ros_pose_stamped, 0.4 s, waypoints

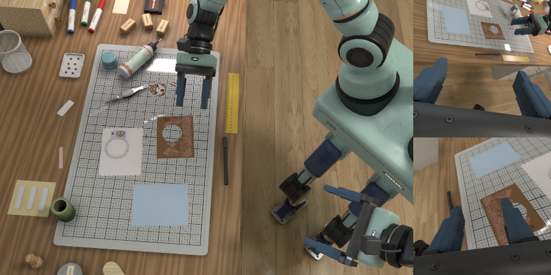R 302 -377 858, 65 58 -50, 60 -79 -13, 53. L 338 39 1011, 17 -81 -56, -84 -41 35, 94. Camera 661 51 1771, -31 -32 -89, -75 66 3
right_pose: {position: {x: 0.3024, y: -0.3770, z: 0.8582}, orientation: {x: -0.830, y: -0.246, z: -0.453, w: 0.213}}
right_gripper: {position: 0.0530}
left_pose: {position: {x: 0.3377, y: 0.0394, z: 1.0107}, orientation: {x: 0.788, y: -0.397, z: 0.293, w: 0.368}}
left_gripper: {position: 0.0940}

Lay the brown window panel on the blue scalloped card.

right_pose: {position: {x: 0.3347, y: -0.3608, z: 0.8022}, orientation: {x: -0.813, y: -0.378, z: -0.400, w: 0.191}}
